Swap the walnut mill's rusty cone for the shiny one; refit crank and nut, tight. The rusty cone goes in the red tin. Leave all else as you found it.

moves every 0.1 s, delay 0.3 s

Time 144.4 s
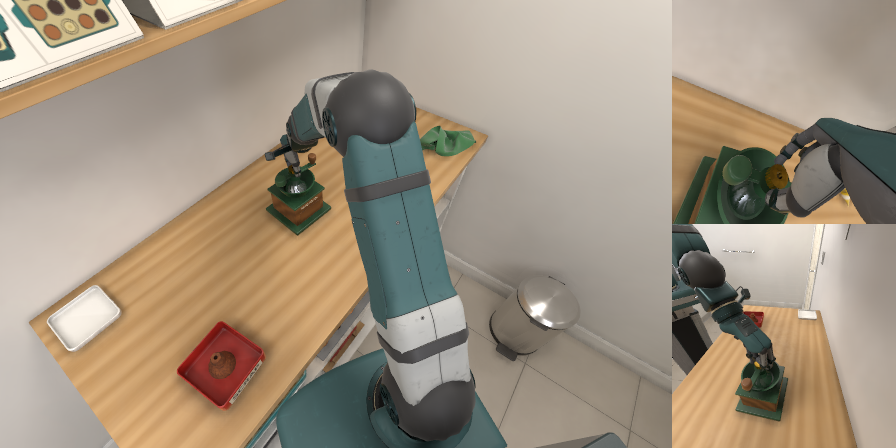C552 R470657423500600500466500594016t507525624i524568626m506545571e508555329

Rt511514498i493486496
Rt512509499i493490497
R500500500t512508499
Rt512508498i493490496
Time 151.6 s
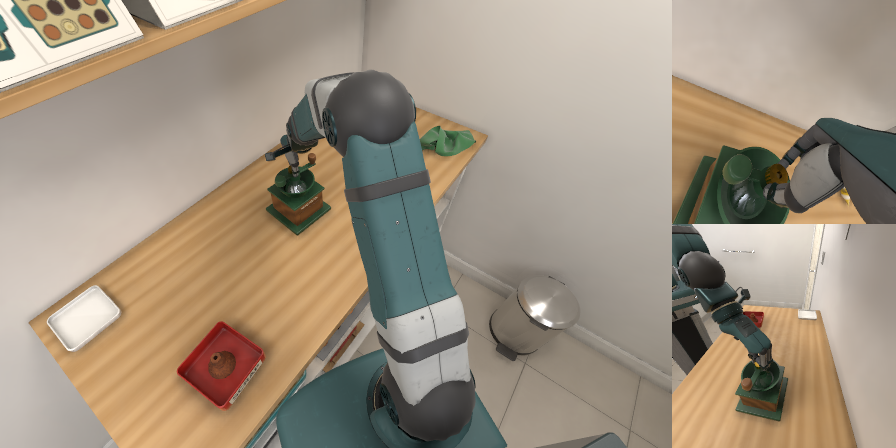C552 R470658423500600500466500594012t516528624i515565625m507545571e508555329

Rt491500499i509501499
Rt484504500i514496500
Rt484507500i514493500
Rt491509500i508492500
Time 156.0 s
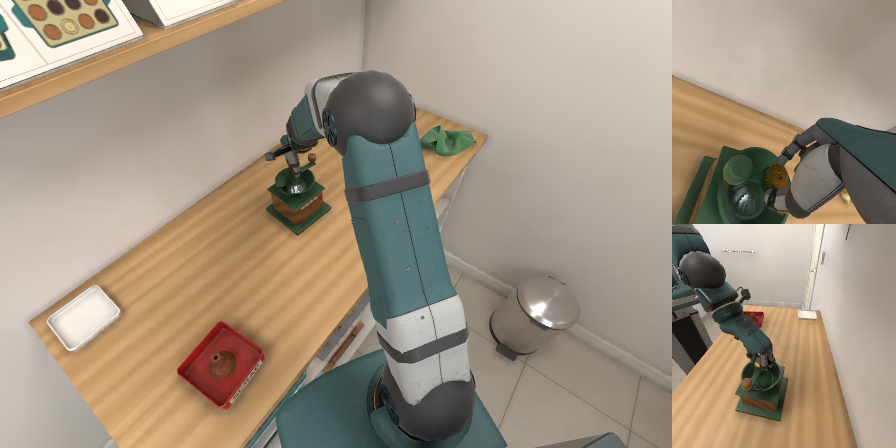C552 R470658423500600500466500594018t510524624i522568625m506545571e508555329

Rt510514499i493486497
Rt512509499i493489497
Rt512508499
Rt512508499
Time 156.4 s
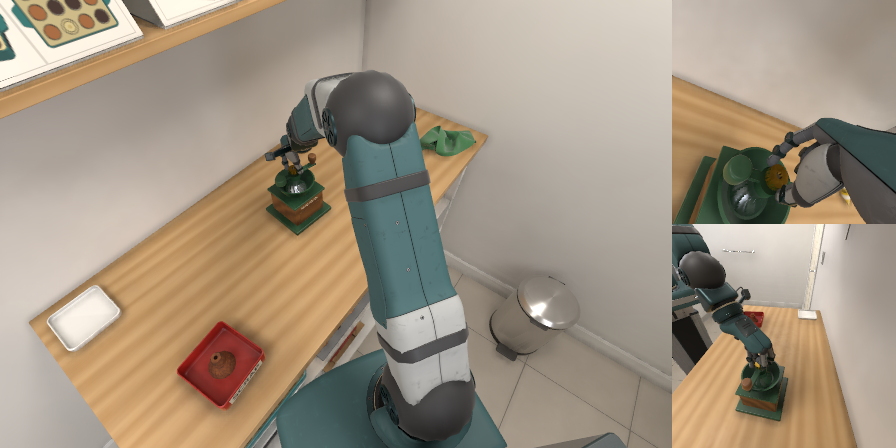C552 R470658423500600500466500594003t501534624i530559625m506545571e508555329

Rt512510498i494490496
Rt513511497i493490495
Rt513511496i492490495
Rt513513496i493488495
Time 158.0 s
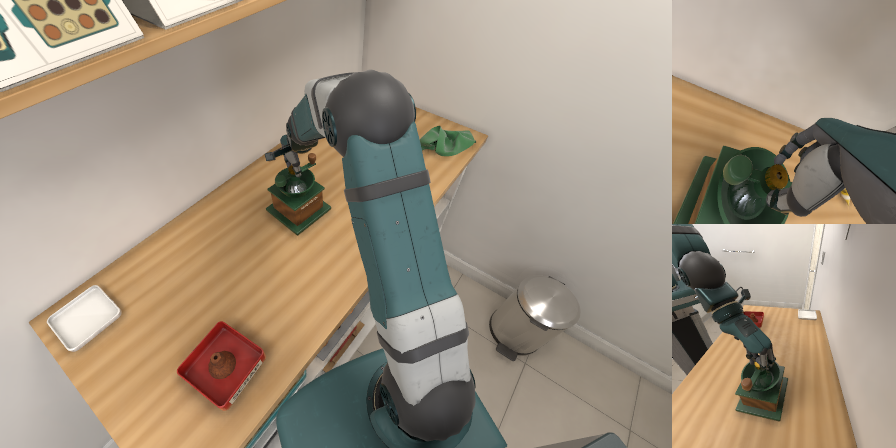C552 R470658423500600500466500594016t506525624i525567625m506545571e508555329

Rt511513498i492487496
Rt512509499i494490497
Rt513508499i494491497
Rt513509498i494490496
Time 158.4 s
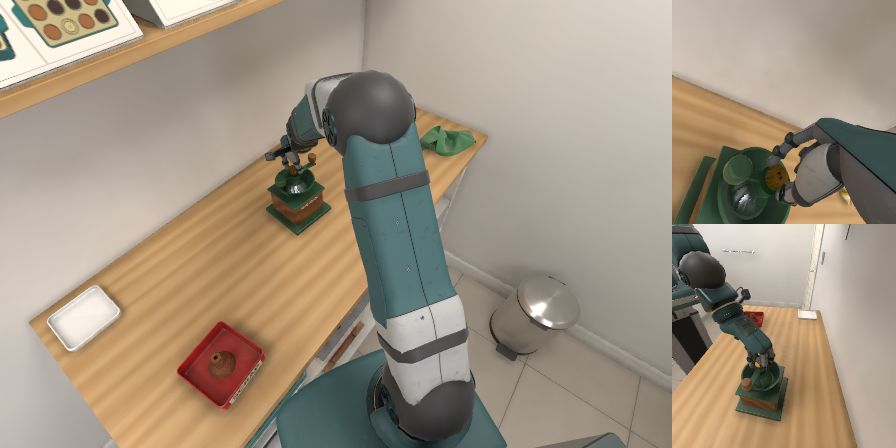C552 R470658423500600500466500594002t501534624i530558625m506545571e508555329

Rt513510497i493490495
Rt513511496i493489495
Rt513512496i493489495
Rt512514496i494488496
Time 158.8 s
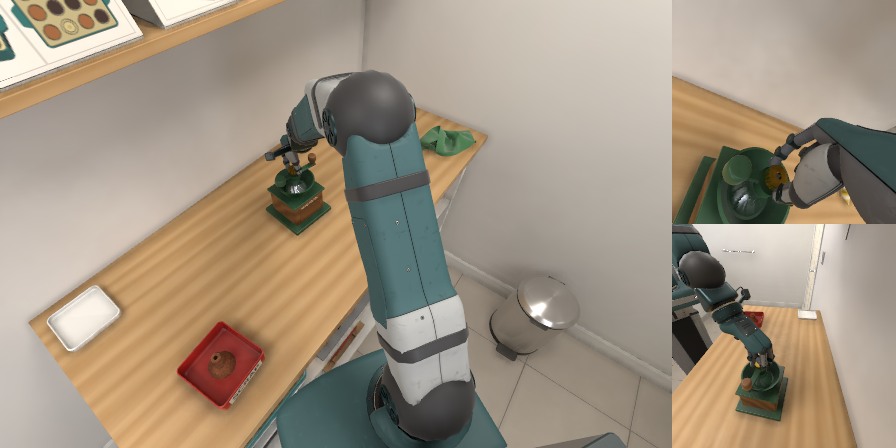C552 R470657423500600500466500594006t505531624i527561625m506545571e508555329

Rt511515496i496487496
hold
Rt503499499i498502500
Rt502496499i499504500
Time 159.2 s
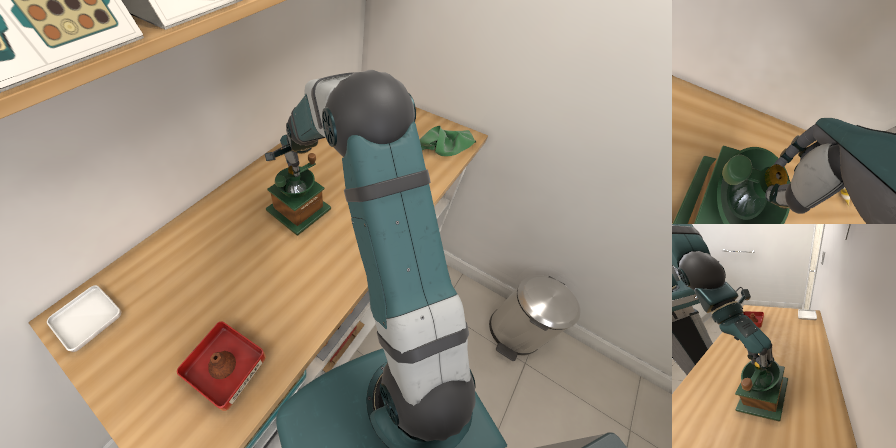C552 R470658423500600500466500594011t513528625i518564625m506545571e508555329

Rt501496499i499505499
Rt495498500i504503500
Rt488501500i511499500
Rt483506500i515494500
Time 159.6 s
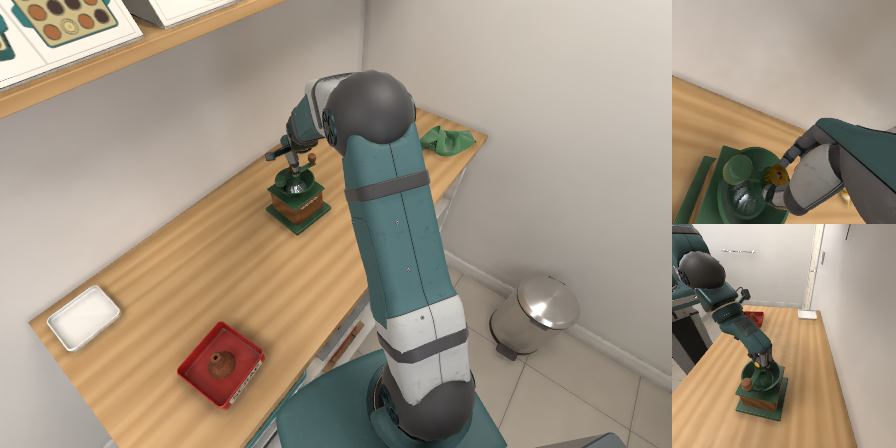C552 R470658423500600500466500594016t517525624i515567625m507545571e508555329

Rt486508500i513492500
Rt495509500i505491499
Rt505512499i497489498
Rt511514498i492486496
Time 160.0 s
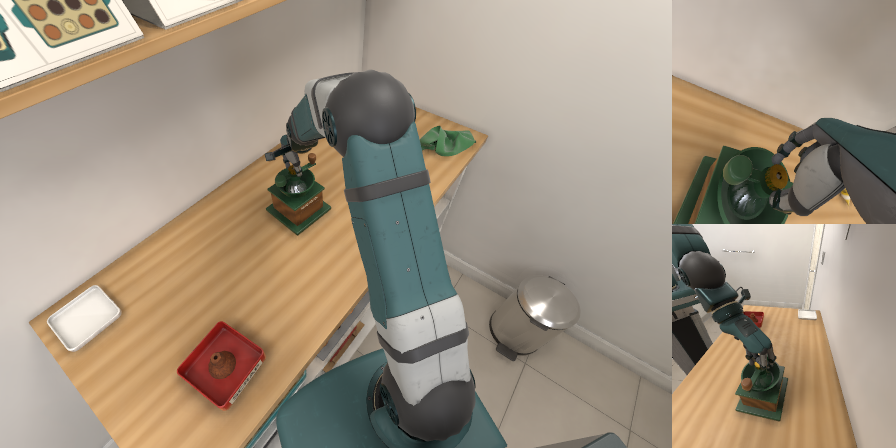C552 R470658423500600500466500594013t503527624i529565625m506545571e508555329

Rt512509499i493490497
R500500500t512508499
Rt512508498i493490496
Rt512510498i493490496
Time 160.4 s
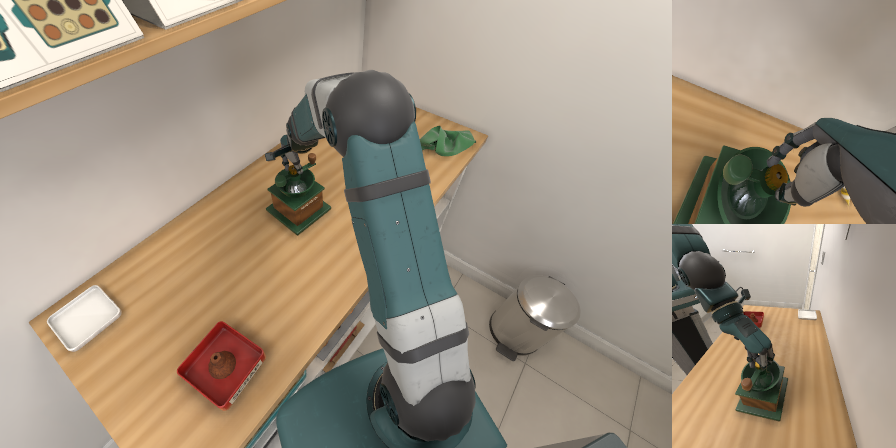C552 R470658423500600500466500594002t501535624i530558625m506545571e508555329

Rt513511497i493490495
Rt513512496i494489495
Rt513513495i494488495
Rt511514495i495487495
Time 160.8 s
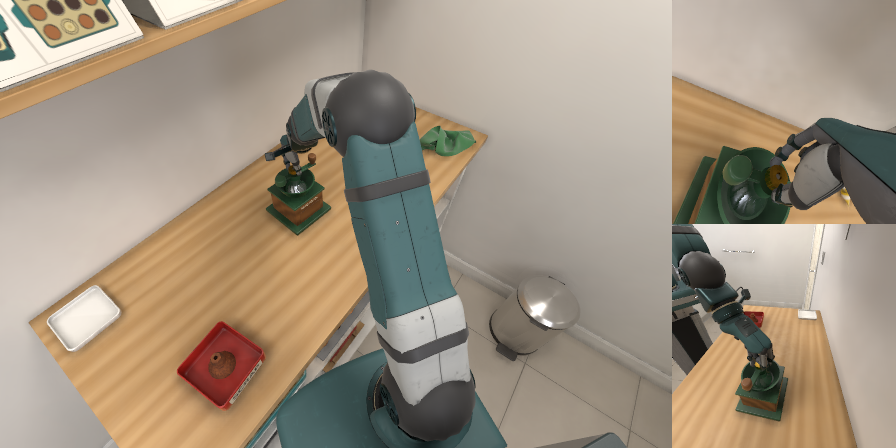C552 R470658423500600500466500594007t505531625i525561626m506545571e508555329

Rt509515495
Rt504500500i498501500
Rt502497500i498504500
Rt502496500i499505500
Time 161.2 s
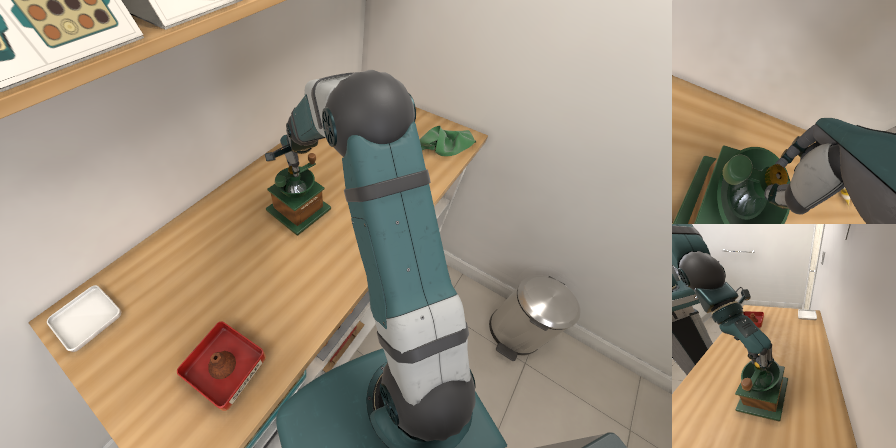C552 R470658423500600500466500594012t514528624i517564625m506545571e508555329

Rt498497500i502503500
Rt491500500i509500500
Rt484504500i514496500
Rt484508500i514493500
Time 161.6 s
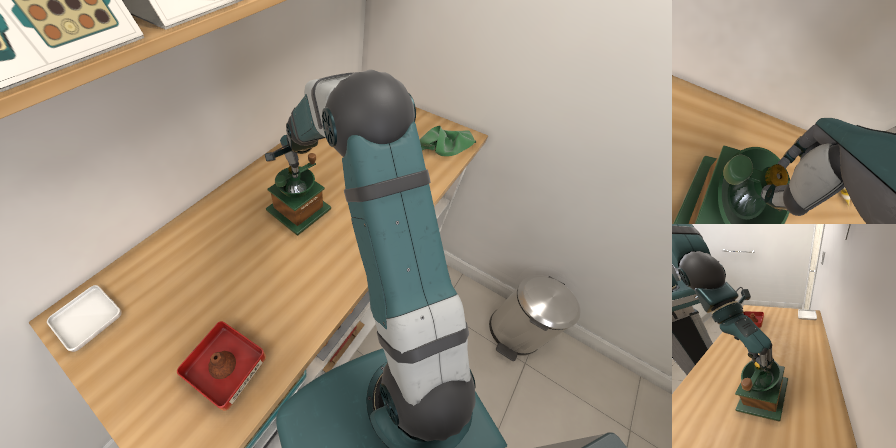C552 R470658423500600500466500594017t517525624i515568625m507545571e508555329

Rt491509499i508492499
Rt501511499i499490498
Rt509513499i494487497
Rt511513498i493487496
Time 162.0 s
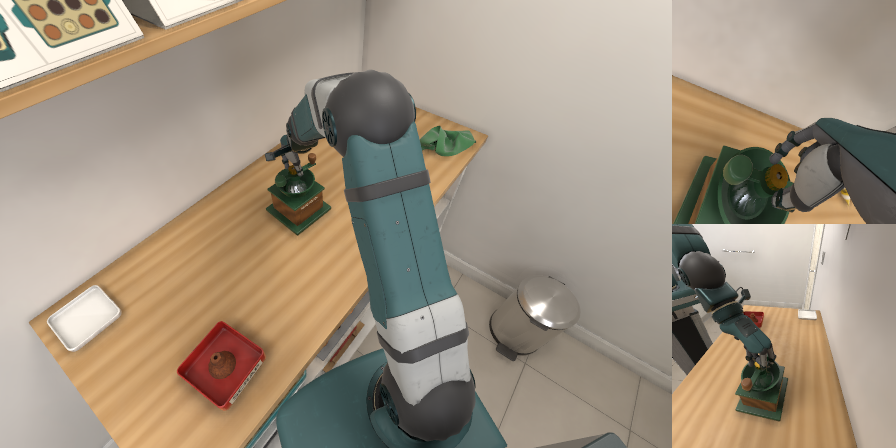C552 R470658423500600500466500594011t500529625i531564625m506545571e508555329

Rt512508499i494490497
Rt512508499i493491497
Rt513508498i493490496
Rt513510497i493490495
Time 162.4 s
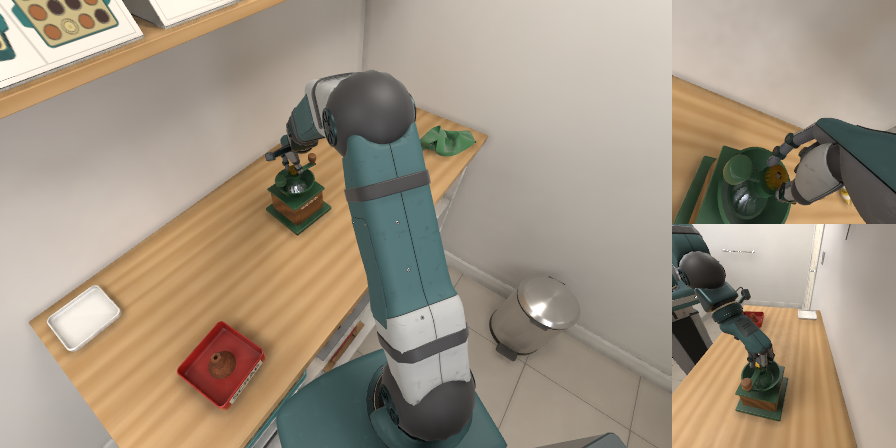C552 R470658423500600500466500594002t501535624i530558625m506545571e508555329

Rt513511496i493489495
Rt513512496i493489495
Rt512514495i494488495
Rt511515495
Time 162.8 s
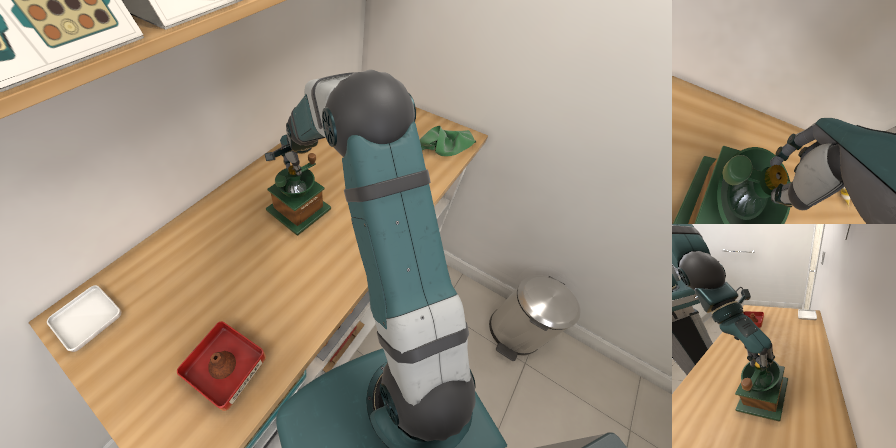C552 R470658423500600500466500594008t506530624i525562625m506545571e508555329

Ri499486496
R500500500t503498499i499502500
Rt501496499i499505500
Rt499496500i500505500
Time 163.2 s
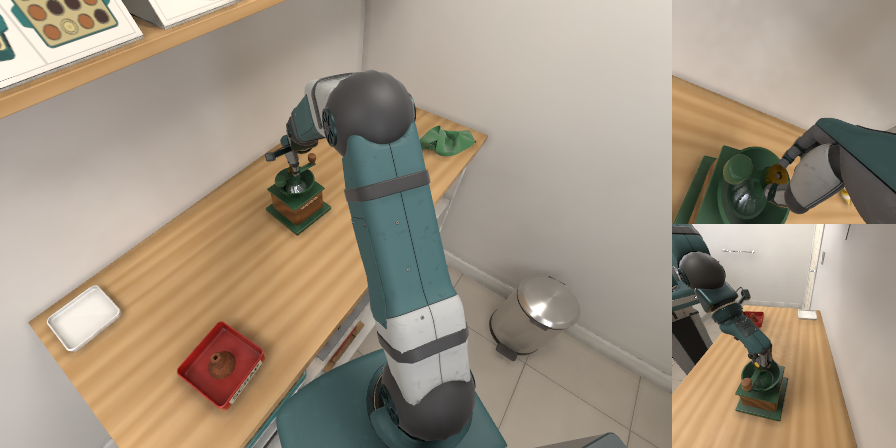C552 R470658423500600500466500594012t516528624i515564625m506545571e508555329

Rt493498500i506502500
Rt486502500i512498500
Rt484507500i516494500
Rt488508500i511492500
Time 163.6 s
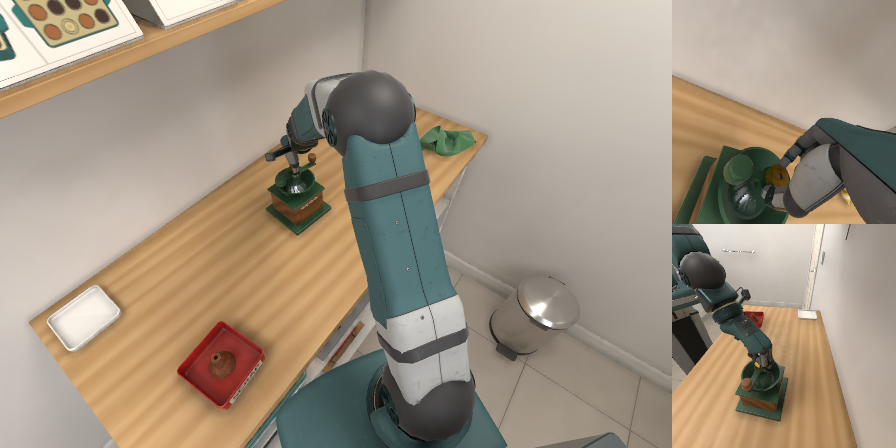C552 R470658423500600500466500594018t517524624i515569625m507545571e508555329

Rt497510500i503491499
Rt506512499i495488497
Rt511514498i493486496
Rt512508499i494490497
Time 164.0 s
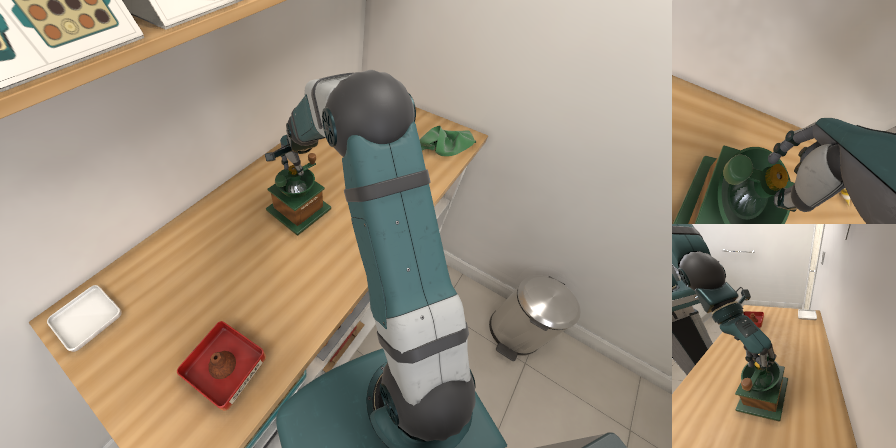C552 R470658423500600500466500594008t499530624i532562625m506545571e508555329

Ri494490497
Rt512508498i493490496
Rt513509498i493490496
Rt513510497i493490495
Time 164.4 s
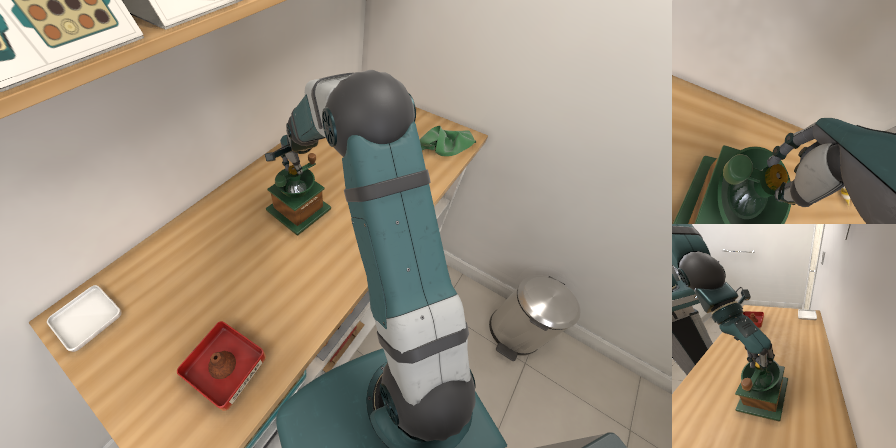C552 R470658423500600500466500594003t502534624i529559625m506545571e508555329

Rt513512496i493489495
Rt513513495i494488495
Ri495487495
Rt510515496
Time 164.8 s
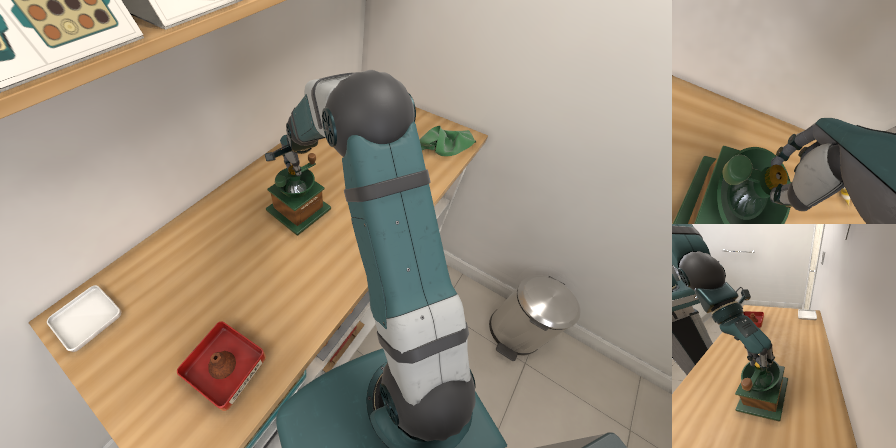C552 R470658423500600500466500594009t507530624i524562625m506545571e508555329

Rt504500500i497501500
Rt502497500i498504500
Rt501496499i499505500
Rt497497500i504503500
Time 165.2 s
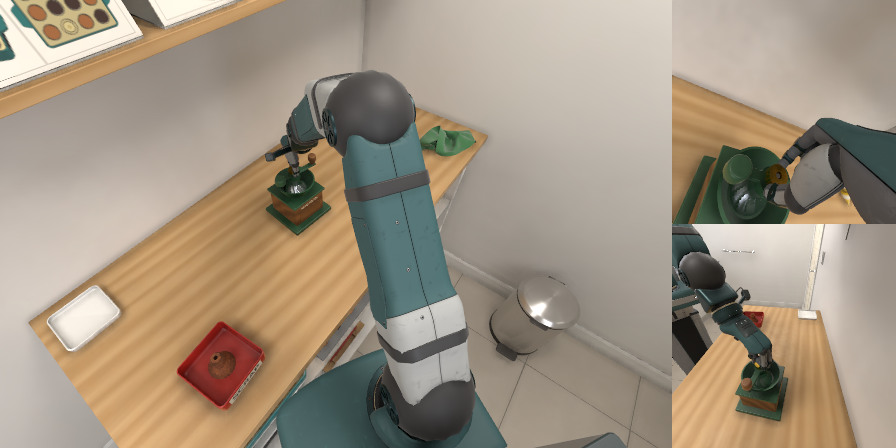C552 R470658423500600500466500594012t516527624i515564625m506545571e508555329

Rt489500500i510500500
Rt484505500i515495500
Rt485508500i514493500
Rt493509500i506492500
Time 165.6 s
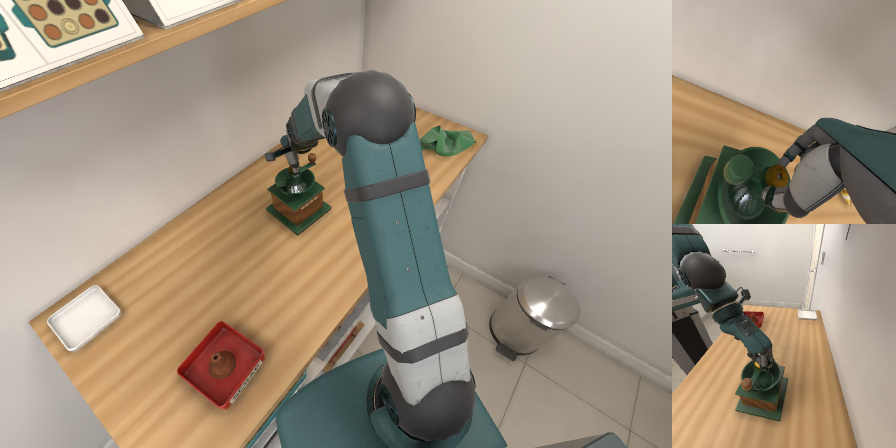C552 R470658423500600500466500594018t516524624i516569625m507545571e508555329

Rt503511499i498489498
Rt510514498i492486496
Rt513509499
hold
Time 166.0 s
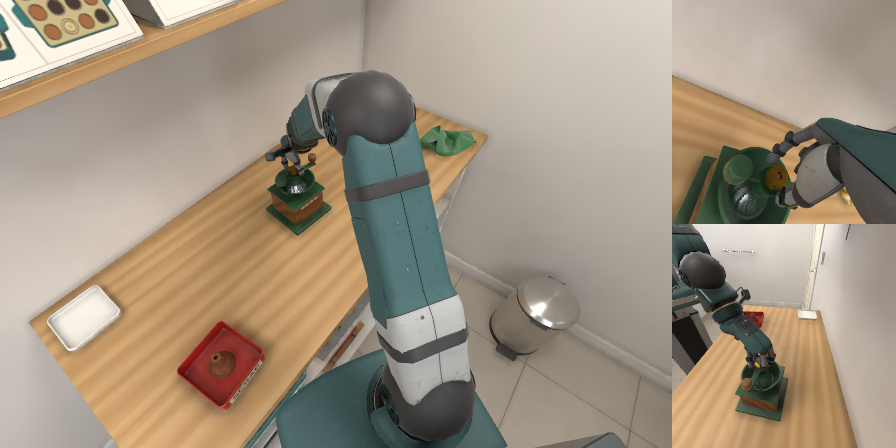C552 R470658423500600500466500594006t499532624i532561625m506545571e508555329

Ri494490496
Rt512509498i493490496
Rt512510496i492490495
Rt513511496i493489495
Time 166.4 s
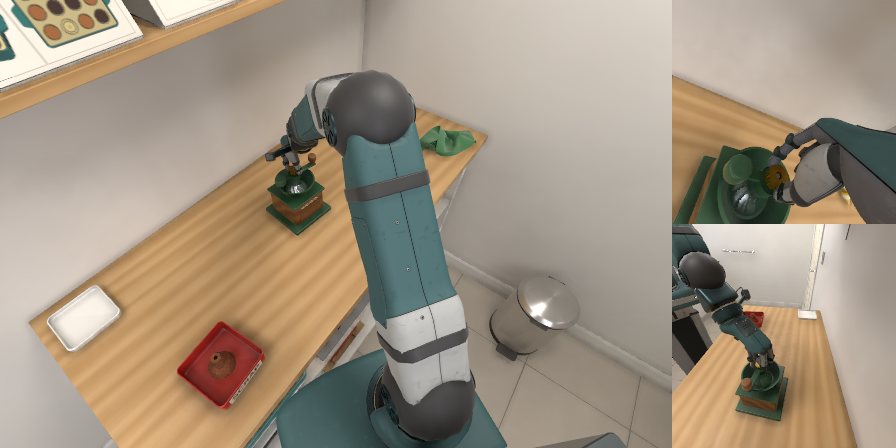C552 R470658423500600500466500594004t503533624i529559625m506545571e508555329

Rt513513495i494488495
Ri495487495
Rt510515496
Rt504500500i497501500
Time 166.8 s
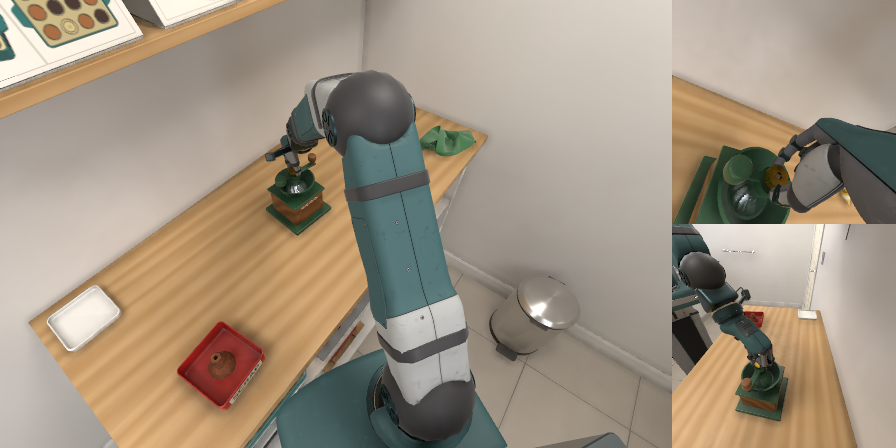C552 R470658423500600500466500594010t509529624i521563625m506545571e508555329

Rt502498499i499503500
Rt502496499i500505500
R500500500t499497500i501503500
Rt492499500i507501500
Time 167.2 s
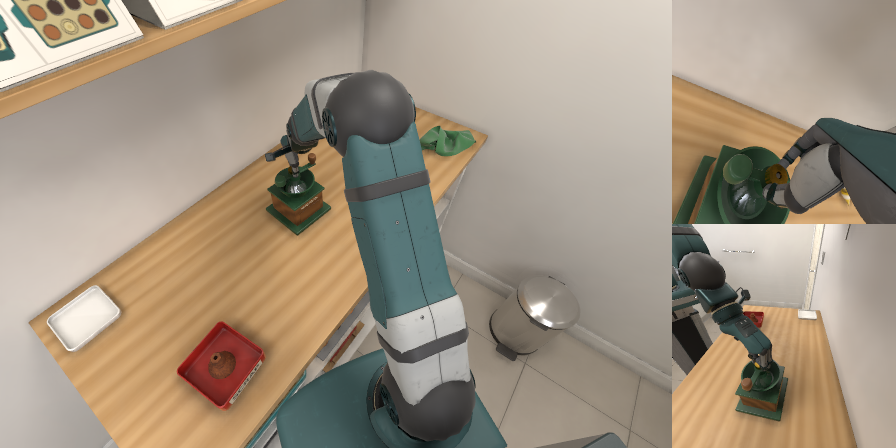C552 R470658423500600500466500594013t516527624i515565625m507545571e508555329

Rt485503500i513497500
Rt484507500i515493500
Rt490508500i510492500
Rt499510500i501491499
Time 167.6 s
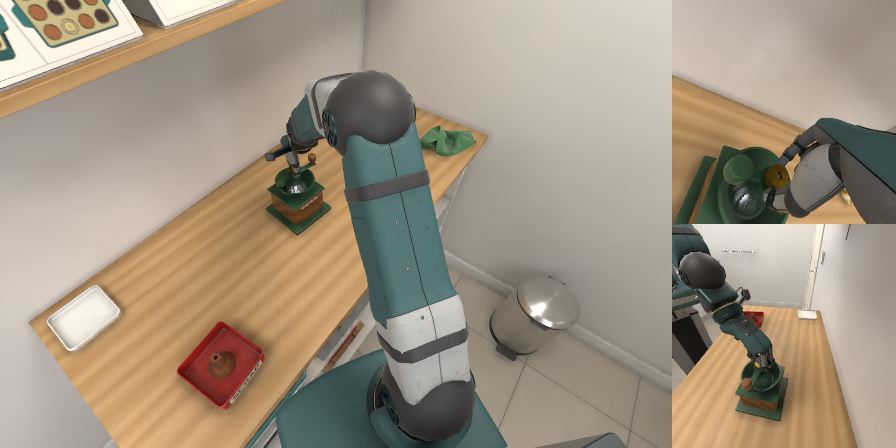C552 R470658423500600500466500594018t512524624i520569625m506545571e508555329

Rt507513499i494488497
Rt510514498i492486496
Rt512508499i494490497
Ri494490496
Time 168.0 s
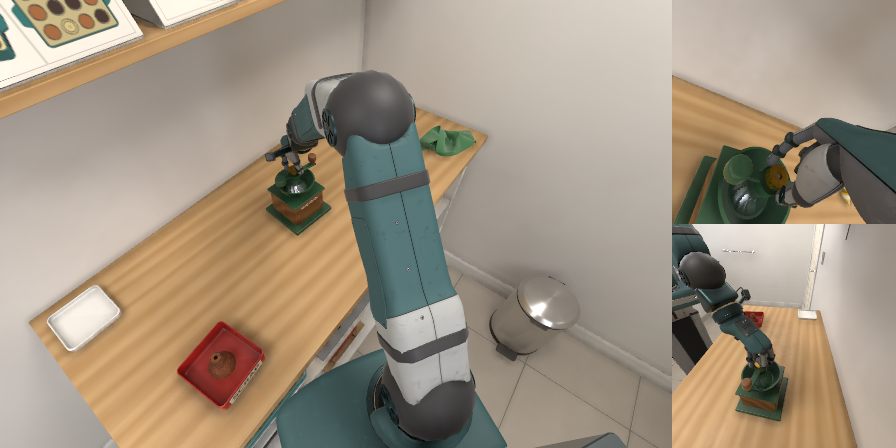C552 R470658423500600500466500594004t500533624i531559625m506545571e508555329

Rt513508498
Rt512510497i493490495
Rt513511496i493490495
Rt513512496i493489495
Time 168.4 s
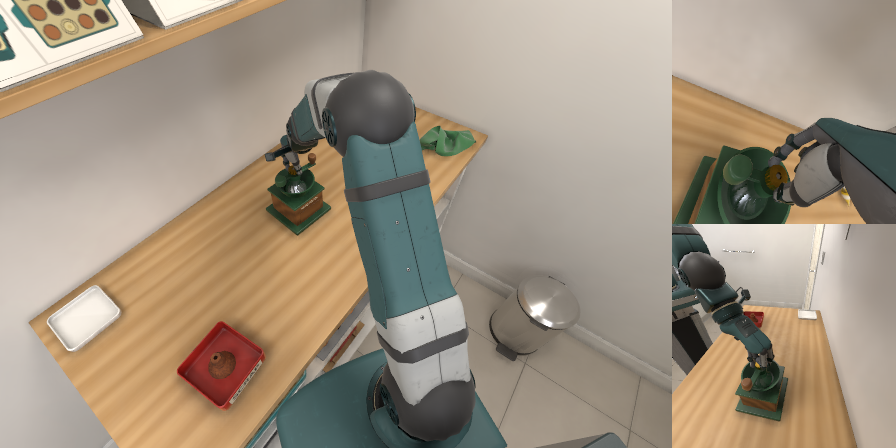C552 R470658423500600500466500594005t504532624i528560626m506545571e508555329

Rt512513495i494488495
Rt511515496
hold
Rt503499500i498502500
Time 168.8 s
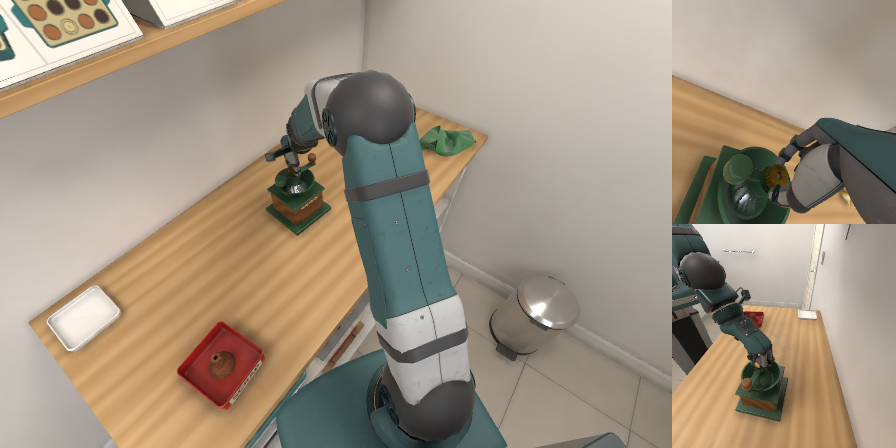C552 R470658423500600500466500594011t511529624i520564625m506545571e508555329

Rt502496499i499505500
Rt501496499
Rt495498500i504503500
Rt488501500i511499500
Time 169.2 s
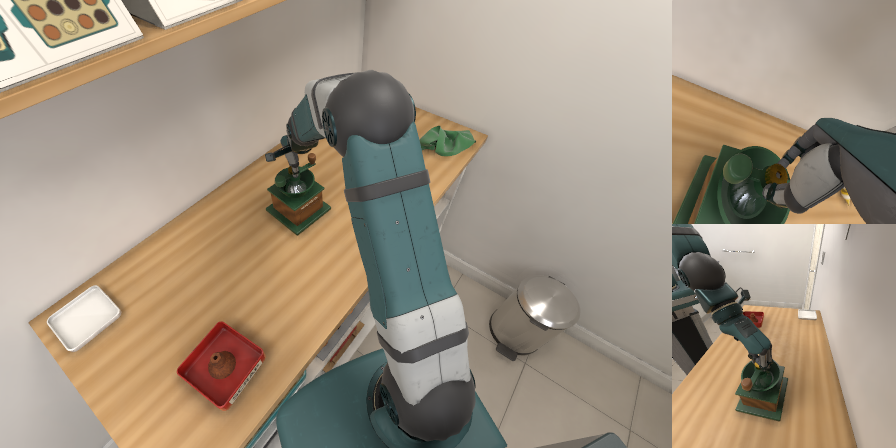C552 R470658423500600500466500594014t516527624i515566625m506545571e508555329

Rt483506500i515494500
Rt486508500i513492500
Rt495509500i505491499
Rt505512499i496489498
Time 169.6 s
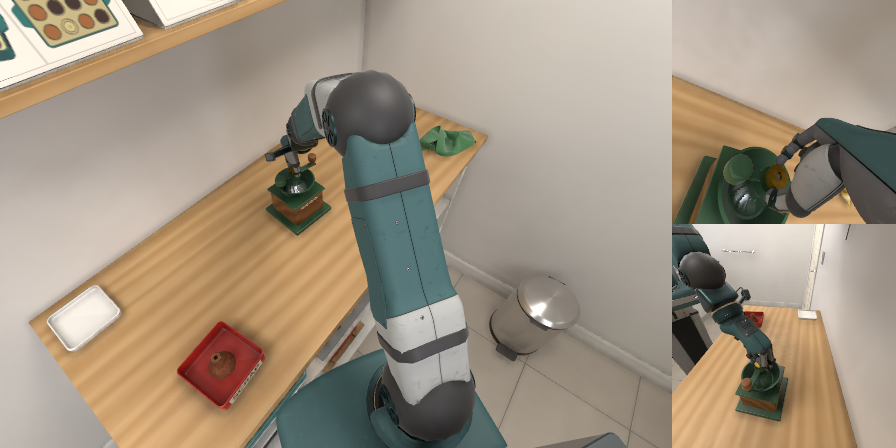C552 R470658423500600500466500594017t508525624i523568625m506545571e508555329

Rt511514498i492486496
Rt512509499i493490497
Rt512508499
Rt512508498i494490496
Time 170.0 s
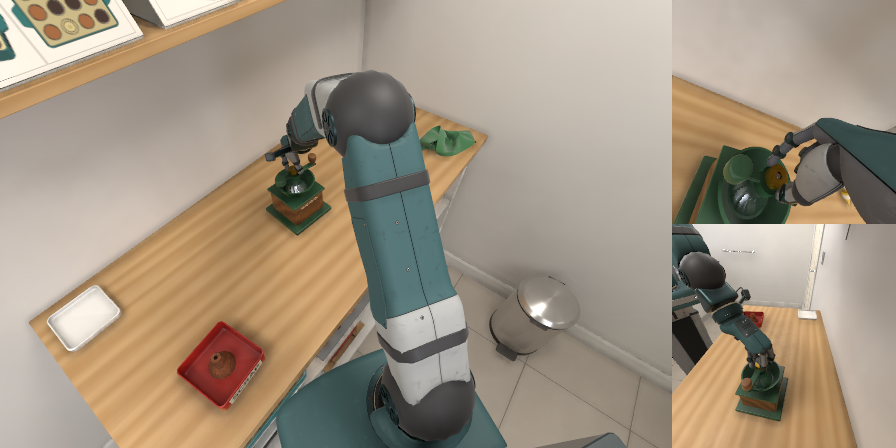C552 R470658423500600500466500594003t500534624i531559625m506545571e508555329

Rt512509498i494490496
Rt513510497i493490495
Rt513512496i493489495
Rt513513495i494488495
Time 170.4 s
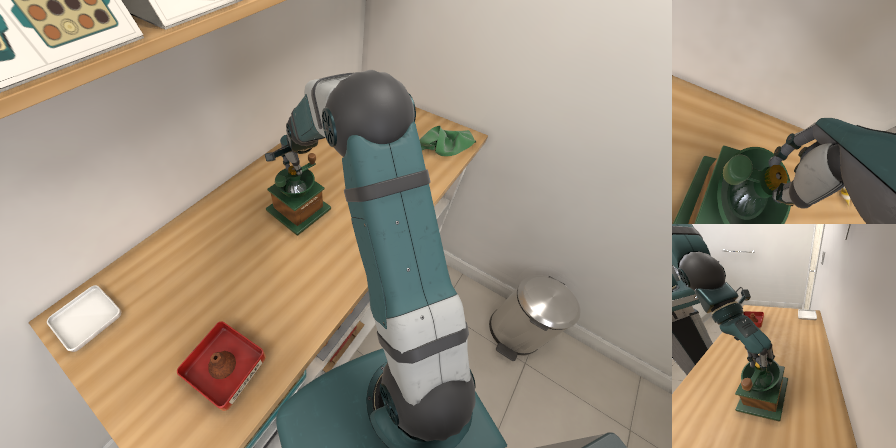C552 R470658423500600500466500594005t504532624i528560625m506545571e508555329

Rt511514495i495487495
Rt510515495i498486496
Rt504500500i498501500
Rt502497500i499504500
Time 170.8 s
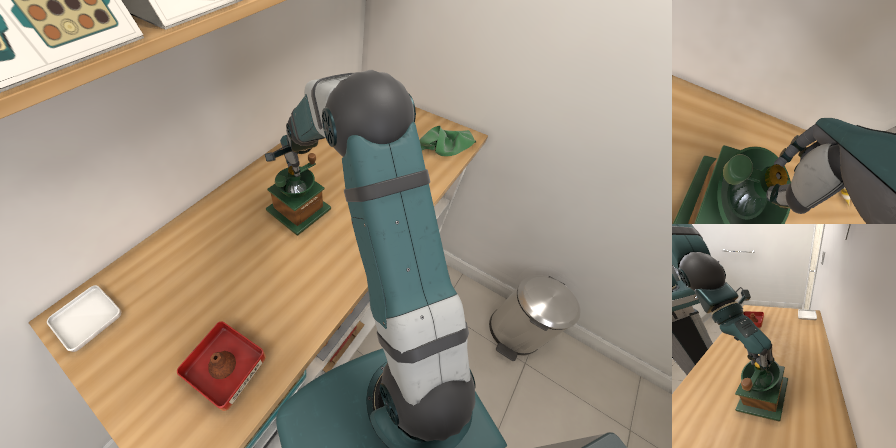C552 R470658423500600500466500594011t512528624i519564625m506545571e508555329

Rt501496500i499505500
Rt498497500i502503500
Rt490500500i508500500
Rt485504500i514496500
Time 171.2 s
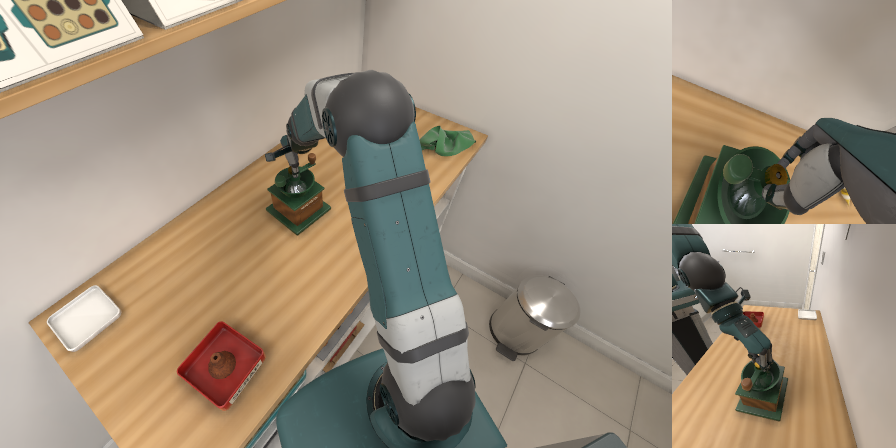C552 R470658423500600500466500594015t517526624i515567625m507545571e508555329

Rt484508500i514493500
Rt491508499i508492499
Rt501511499i500490498
Rt509513499i494487497
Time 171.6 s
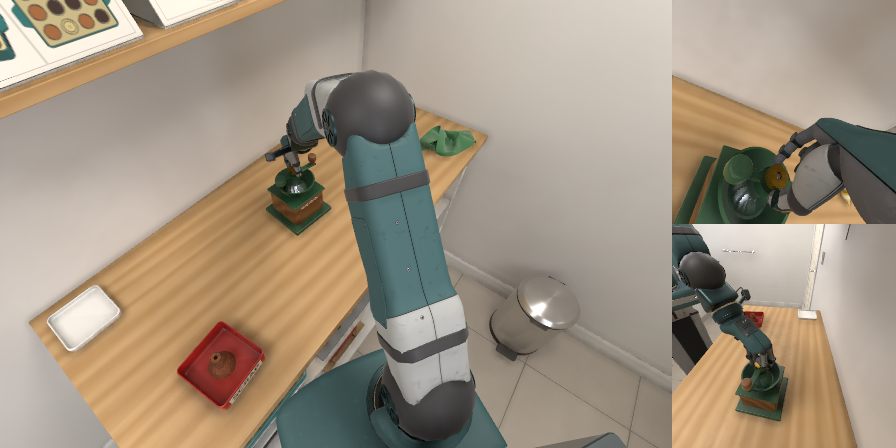C552 R470658423500600500466500594015t505526624i526567625m506545571e508555329

Rt511513498i493487496
Rt512508499i494490497
Rt512508499i493491497
Rt513508498i493491496
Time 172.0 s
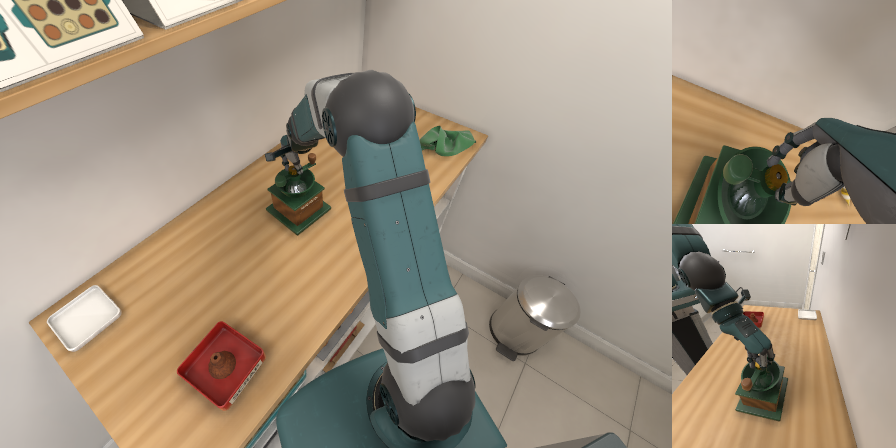C552 R470658423500600500466500594002t501535624i530558625m506545571e508555329

Rt513509497i493490495
Rt513511496i493489495
Rt513512496i493489495
Rt512514496i494488496
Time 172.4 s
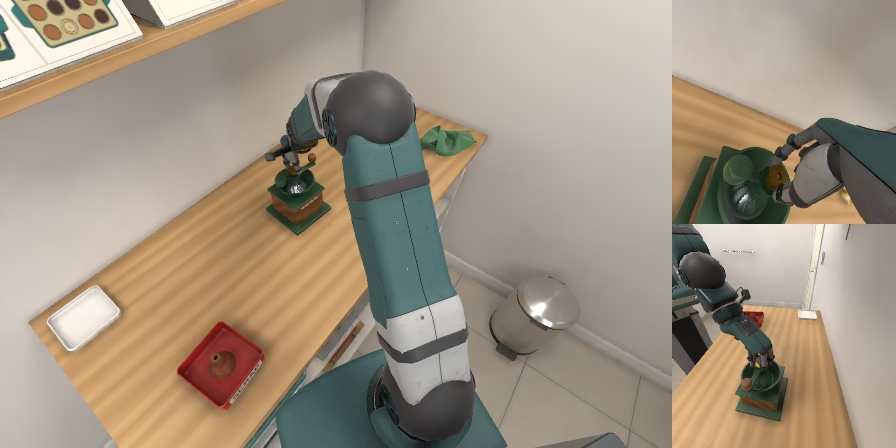C552 R470658423500600500466500594006t505531624i526561625m506545571e508555329

hold
Rt508516495
Rt503498499i499502500
Rt502495499i499505500
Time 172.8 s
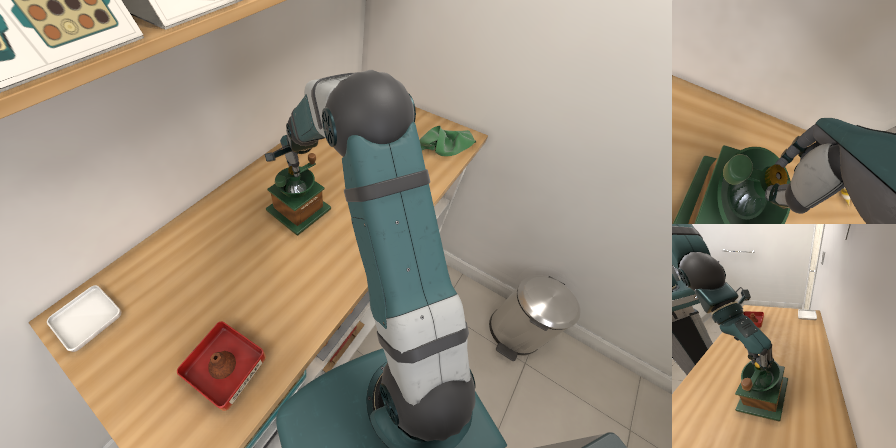C552 R470658423500600500466500594012t514528625i517564625m506545571e508555329

Rt500496500
Rt494498500i506502500
Rt486502500i512498500
Rt483507500i515494500
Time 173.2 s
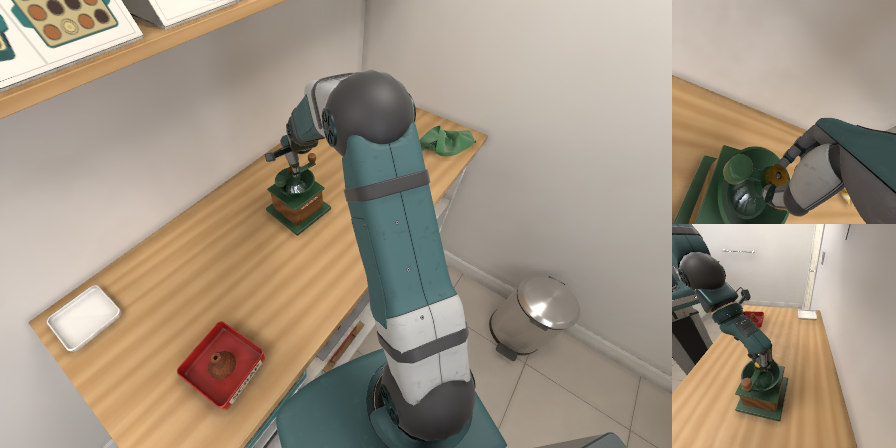C552 R470658423500600500466500594016t517525624i515568625m507545571e508555329

Rt488509500i511492500
Rt497510500i503491499
Rt507512499i496488497
Rt511513498i492486496
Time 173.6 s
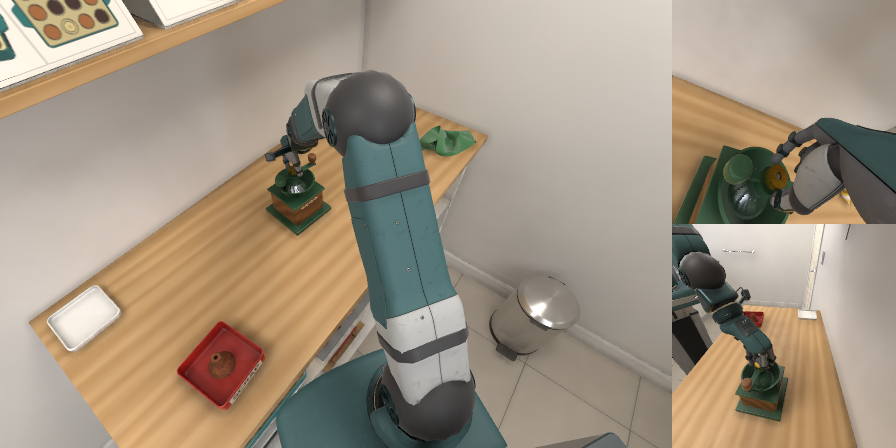C552 R470658423500600500466500594013t501527624i529565626m506545571e508555329

Rt512508499i493490497
R500500500t512508499
Rt513508499i494490496
Rt513510497i494490495
